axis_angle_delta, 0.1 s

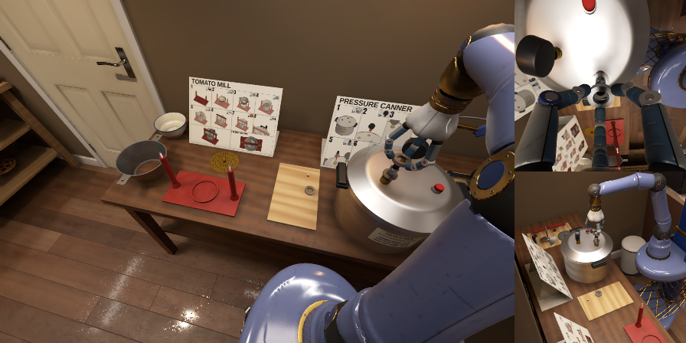R 456 -115 338, 0 1 -100, -77 63 0, 36, tips 0 -24 147, 23 14 146, -24 13 147. Base. Camera 15 168 734, 62 14 -78, 22 -98 0

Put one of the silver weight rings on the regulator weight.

position: 0.0 0.0 -0.4; gripper: 2.1; thumb: 0.0 0.6 -0.2; index: -0.6 -0.3 -0.2; middle: 0.8 -0.6 -0.3
base: 0.0 0.0 0.0
